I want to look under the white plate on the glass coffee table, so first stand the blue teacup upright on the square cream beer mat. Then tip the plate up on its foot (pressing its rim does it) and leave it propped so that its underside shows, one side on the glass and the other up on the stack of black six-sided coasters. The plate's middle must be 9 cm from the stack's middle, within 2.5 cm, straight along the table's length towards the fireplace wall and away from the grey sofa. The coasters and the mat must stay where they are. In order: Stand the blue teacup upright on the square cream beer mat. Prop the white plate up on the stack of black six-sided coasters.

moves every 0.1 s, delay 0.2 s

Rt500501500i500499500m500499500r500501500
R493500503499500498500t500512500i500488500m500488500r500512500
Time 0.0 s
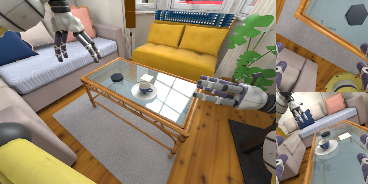C542 R583586360418507556554540574202t529383735i529616735m471616735r471384735e631656225 L404572416500600500600500494202t529617735i529383734m471383734r471617734e327539342

R481499507497500494500
R469497511496501490500t500510499i500489499m500489499r500511499
R461497514495502486500t500506499i500490499m500490499r500510499e509479526
R455497516494501484500t500505500i500489500m500489500r500511500e507473534
R453497517493501484500t500506500i500488500m500488500r500512500e504468540
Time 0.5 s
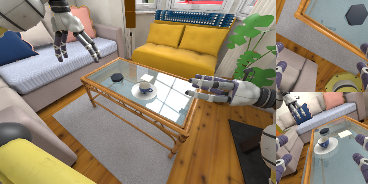C542 R571586364420521556560536572178t529398734i529601734m471601734r471399734e634650232 L404572415500600500600500494202t529617735i529383734m471383734r471617734e327539342

R452496517493502483500t500508500i500487500m500487500r500512500e501464544
R451496517493502483500t500508500i500488500m500488500r500512500e496461547
R450496518494501483500t500508500i500488500m500488500r500512500e491459549
R450496518494501483500t500508500i500488500m500488500r500512500e485456551
R452498518493501483500t500509500i500488500m500488500r500512500e480455549
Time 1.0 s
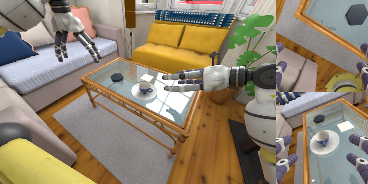C542 R543586375433553553571524566144t529410734i529580734m471580734r471420734e633631256 L404572416500600500600500494202t529617735i529383734m471383734r471617734e328539342

R453499518493501483500t500510500i500495500m500495500r500505500e475452548
R457503518494502483500t500510500i500495500m500495500r500505500e472454543
R460509518494502483500t500510500r500503500e469458538
R465516518494501484500t500503500i500499500m500499500r500501500e469464531
R471521518495501486500t500505501i500487500m500487500r500513500e470470525
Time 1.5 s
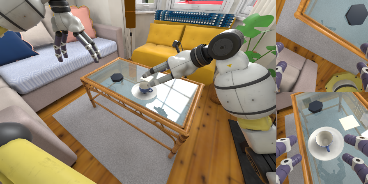C542 R521590385455577545578510562119t529426734i529570734m471570734r471430734e619607280 L404572415500600500600500494202t529617735i529383734m471383734r471617734e327539342

R478523516496502488500t500505500i500499500m500499500r500501500e475479517
R485522513497501490500t500510499i500488499m500488499r500512499e481487512
R492515508499501494500t500502500i500505500m500505500r500495500
hold
hold
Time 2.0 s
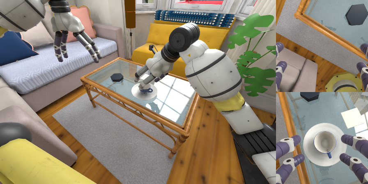C542 R514601391470587539580500560106t529433734i529564734m471564734r471436734e607596289 L404572415500600500600500494202t529617735i529383734m471383734r471617734e327538341

hold
hold
hold
R503509501
R506518502
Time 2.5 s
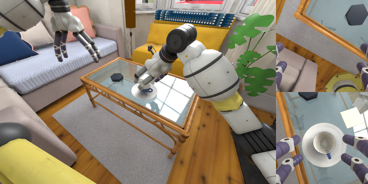C542 R514601391470586540580500560112t529431735i529568734m471568734r471431734e607596289 L404571415500600500600500494202t529617735i529383734m471383734r471617734e327539342

R504528506
R499531510e497516494
R494531512e492514496
R491527512e492511498
R493521510e494508499
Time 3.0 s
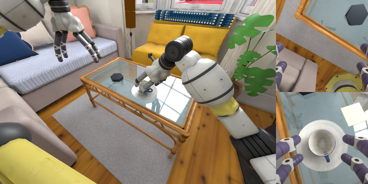C542 R514615395470587539580500560112t529431735i529568734m471568734r471431734e607603287 L404572416500600500600500494202t529617735i529383734m471383734r471617734e327539342

R495516507e496507499
R497506503501500500500e498504499
hold
R500500500
hold
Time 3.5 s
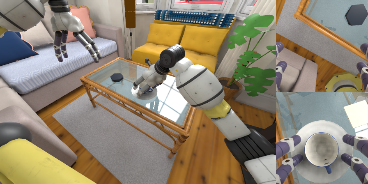C542 R512621398470587540580500560112t529431735i529568734m471568734r471431734e604605286 L404572415500600500600500494202t529617735i529383734m471383734r471617734e327539342

hold
hold
Rt500512500i500488500m500488500r500512500
hold
Rt500512500i500488500m500488500r500512500
Rt500512500i500488500m500488500r500512500
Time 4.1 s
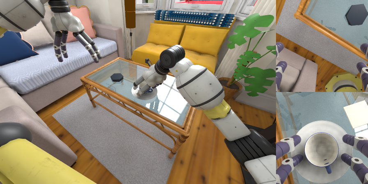C542 R512621398470587540580500560100t529437735i529563735m471563735r471437735e604605286 L404572415500600500600500494202t529617735i529383734m471383734r471617734e327539342

Rt500512500i500488500m500488500r500512500
Rt500513500i500488500m500488500r500512500
Ri500488500m500488500r500512500
Rt500501500i500499500m500499500r500501500
Rt500503499i500496499m500498499r500502499
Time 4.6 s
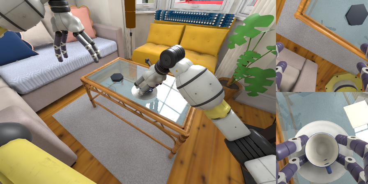C542 R512621398470587540580500560065t529455735i529546735m471545735r471455735e604605286 L404572415500600500600500494202t529617735i529383734m471383734r471617734e327539342

Rt500506498i500492498m500494498r500507498
Rt500508497i500489497m500490497r500510497
Rm500491498r500509498
R500496500
R500489500500501500500
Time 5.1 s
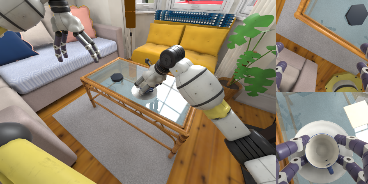C542 R512621398470587540580500560063t529457734i529545734m471543734r471457734e604605286 L404572415500600500600500494202t529617735i529383734m471383734r471617734e327539342

R500482505500502500500
R500478514500503500500t500506499
R501480522500504500500
R502484525500504500500
R502491520e489488506
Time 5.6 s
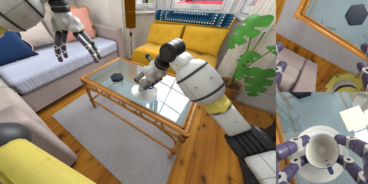C542 R512613404471587541582500557063t529456734i529545734m471543734r471457734e602598290 L404572415500600500600500494202t529617735i529383734m471383734r471617734e327539342

R502496510
hold
hold
hold
R502500512501503500500
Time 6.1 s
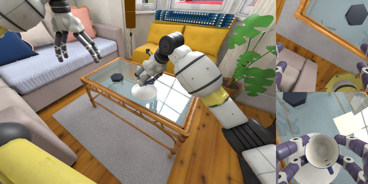C542 R513611409472587541583500555063t529456734i529545734m471543734r471457734e599595292 L404572416500600500600500494202t529617735i529383734m471383734r471617734e327539342

R505500526501505500500
R507501537500505500500
R509500542500506500500e479478511
R510500548501508500500e474475511
R510501550502509499500e471473510
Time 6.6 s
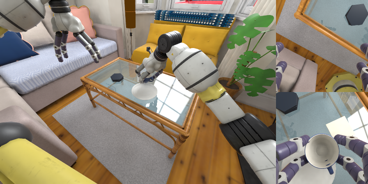C542 R515611423475587542587502549063t529456734i529545734m471543734r471457734e592586296 L404572416500600500600500494202t529617735i529383734m471383734r471617734e327539342

R509504547504509499500
R507511539504508499500
R506518526e491490503
R504520514504503498500e502502499
R503517506
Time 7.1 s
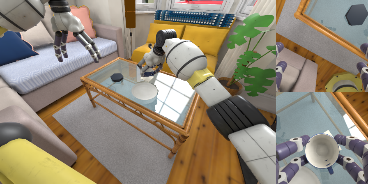C542 R520617444479588543592502539063t530456734i529545734m471543734r471457734e576571300 L404572415500600500600500494202t529617735i529383734m471383734r471617734e327539342

R500513502
hold
R501502500
hold
hold
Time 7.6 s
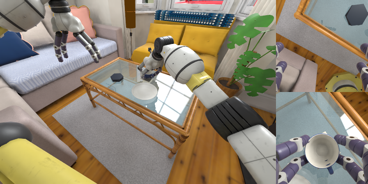C542 R520622446482587547593499538063t530456734i529545734m471543734r471457734e578575300 L404572416500600500600500494202t529617735i529383734m471383734r471617734e327539342

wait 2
R500500500t500503499i500495499m500496499r500504499
Rt500499500i500499500m500499500r500501500
Rt500498500i500502500m500502500r500498500
Rt500496500i500504500m500504500r500496500
Rt500490500i500511500m500512500r500489500
Rt500480500i500520500m500521500r500479500
Rt500484500i500515500m500517500r500483500
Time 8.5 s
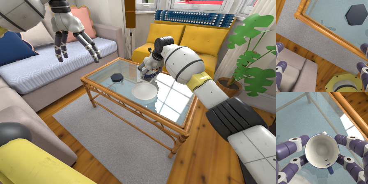C542 R520623446482587546593500538070t530453734i529548734m471546734r471453734e578575300 L404572416500600500600500494202t529617735i529383734m471383734r471617734e327539342

Rt500491500r500490500
hold
hold
R500496499
R501489496
R503480493
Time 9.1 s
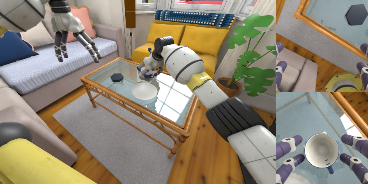C542 R520623446481587546593500538103t530435734i529564734m471565734r471436734e578575300 L404572416500600500600500494202t529617735i529383734m471383734r471617734e327539342

R504473491
R504470491
R504469490
R504477492
R501489496
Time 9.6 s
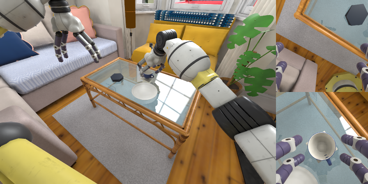C542 R522610442482586547593499537103t530435734i529564734m471565734r471436734e585571300 L404572416500600500600500494202t529617735i529383734m471383734r471617734e327539342

hold
hold
hold
hold
R501500489499497500500t500506500i500494500m500494500r500506500
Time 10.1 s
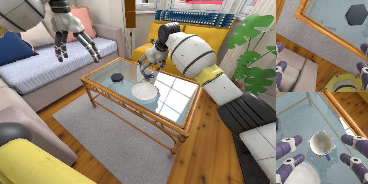C542 R523605441481587547593500538103t530435734i529564734m471565734r471436734e585570300 L404572416500600500600500494202t529617735i529383734m471383734r471617734e327539342

R502500476499494500500t500512500i500488500m500488500r500512500e520517496
R504499466499492499500t500512500i500488500m500488500r500512500e528522493
R504499460497490499500t500512500i500488500m500488500r500512500e529519492
R504498455496488499500t500512500i500488500m500488500r500512500e529516491
R505499452495487499500t500512500i500488500m500488500r500512500e527514491
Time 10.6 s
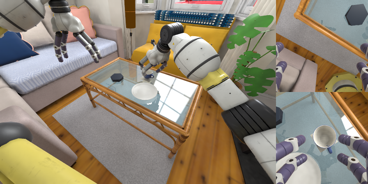C542 R524605427479587544588498547078t530449734i529552734m471552734r471448734e597578296 L404572416500600500600500494202t529617735i529383734m471383734r471617734e327539342

R505499452495487499500t500512500i500488500m500488500r500512500e524512491
R504500451494486499500t500512500i500488500m500489500r500512500e522510491
R504502453493485498500t500512500i500488500m500489500r500512500e518508492
R504506455493485498500t500505500i500489500m500489500r500511500
R504512463494487498500t500505500i500495500m500496500r500505500
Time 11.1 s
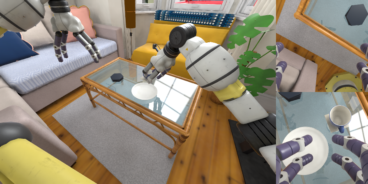C542 R525604403473589537576497564043t530467734i529535735m471536734r471464734e612587290 L404572416500600500600500494202t529617735i529383734m471383734r471617734e327539342

R503516472494489499500i500496500m500496500r500504500
R501520483495491499500t500503499i500497499m500497499r500503499
R501519493496493500500t500507497i500488496m500489496r500511496
R500512499t500502499i500497499m500498499r500503499
R500504500t500505499i500493498m500494498r500507498
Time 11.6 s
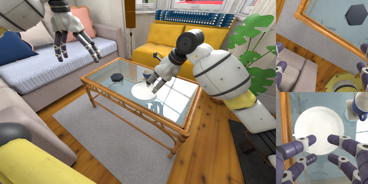C542 R526612387469591527562498578027t530474734i529526734m471527734r471474734e618593286 L404572415500600500600500494202t529617735i529383734m471383734r471617734e327539341

Rt500495502i500505502m500505502r500495502
R500500499499500499500t500497502i500505502m500503502r500495502
Ri500506502
hold
R500501500
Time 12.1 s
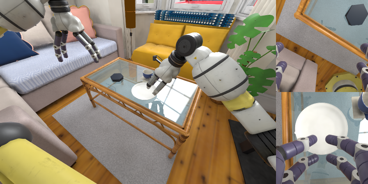C542 R526614387469592524561500580025t530474734i529524734m471525734r471475734e617592286 L404572415500600500600500494202t529617735i529383734m471383734r471617734e327539342

R499508500500501500500e498508498
R499515499500502500500
R498519498500503500500
R499516499500503500500
R499513499
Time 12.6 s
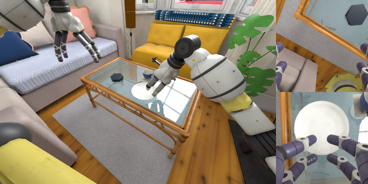C542 R526619387470592524563500578026t530474735i529526734m471526734r471474734e617596285 L404572415500600500600500494202t529617735i529383734m471383734r471617734e327539341

R500511499
R501510499
R501512499r500499501
R501512499m500501501
R500510500
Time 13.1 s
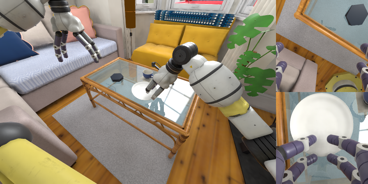C542 R526624386470592524564500577026t530474735i529526734m471526734r471474734e618599284 L404572416500600500600500494202t529617735i529383734m471383734r471617734e327539342

R496509503
R492509506
R486509511m500502502e486505504
R481508515
R477508518502500502500r500500501
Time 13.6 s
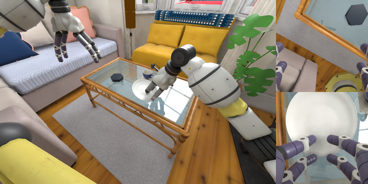C542 R524626389471593524564500577026t530474735i529526734m471525733r471473734e615599286 L404572416500600500600500494202t529617735i529383734m471383734r471617734e327539342

R475508520m500503503
R475508520m500504503
R475509520
R475509520503501503500m500505503
R478509518e482505503
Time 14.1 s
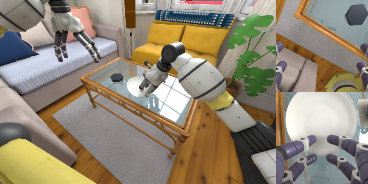C542 R512625398471593524563500577026t530474735i529526734m471524734r471473735e602593292 L404572416500600500600500494202t529617735i529383734m471383734r471617734e327539342

R481509515r500501501e485506502
R485509512m500506504e490506500
R492509507503500502500
Rm500507504r500501500
hold
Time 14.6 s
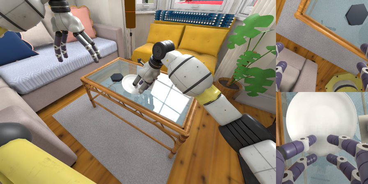C542 R504625405470592525564500577026t530474735i529526734m471525734r471474735e594590295 L404572416500600500600500494202t529617735i529383734m471383734r471617734e327539342

hold
Rm500507503
R497509504
R493508507m500508503r500499501
R488507510501500503500
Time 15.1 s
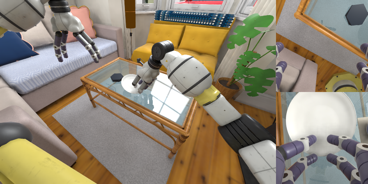C542 R504625405470592526564499577026t530474735i529526734m471525735r471474734e594591294 L404572416500600500600500494202t529617735i529383734m471383734r471617734e327539342

R483507514
R479507517502500503500r500497501
R475507519503500503500
R477507519503500503500r500496501
R477507519503500503500m500506502r500495502e478501501
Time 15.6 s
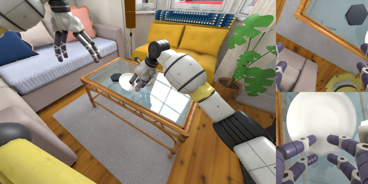C542 R496625411467591526564501577026t530474735i529526734m471527735r471476734e585586297 L404571416500600500600500494202t529617735i529383734m471383734r471617734e327539342

R480507516504501503500e484503501
R484507512r500494502e493501500
R491506508503501502500e501500500
R496503505r500494502e506500500
R500501502r500494502e509500500
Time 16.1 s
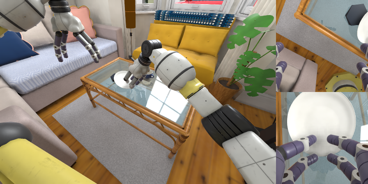C542 R486625419465589529564500577026t530474735i529526734m471526735r471475734e576582299 L404572416500600500600500494202t529617735i529383734m471383734r471617734e327539342

R500498501r500494502
R501494499
R503487498r500499501
R504485498m500497498r500503499
Rm500495498r500504499
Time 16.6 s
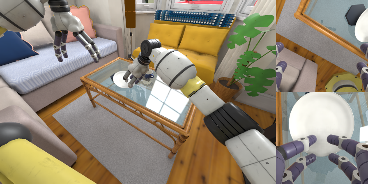C542 R487623419465589530564500577026t530474735i529526734m471532737r471470736e579580299 L404571415500600500600500494202t529617735i529383734m471383734r471617734e327539341

Rm500495498
R500502500
hold
R502493497t500489500i500511501m500509500r500490500
R508482492t500477500i500523501m500521500r500478500
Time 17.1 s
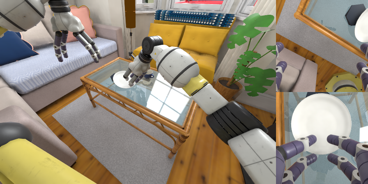C542 R487619419464588530564500577026t530474735i529526734m471527735r471473735e580579299 L404572415500600500600500494202t529617735i529383734m471383734r471617734e327539342

R514471484t500468500i500533500m500532500r500468500
R519466475500500501500t500465500i500537500m500537500r500463500e529500496
R520467467500499501500t500464499i500538499m500538499r500462499e533505494
R521471463499499501500t500474499i500528499m500528499r500472499
R521472461498499501500
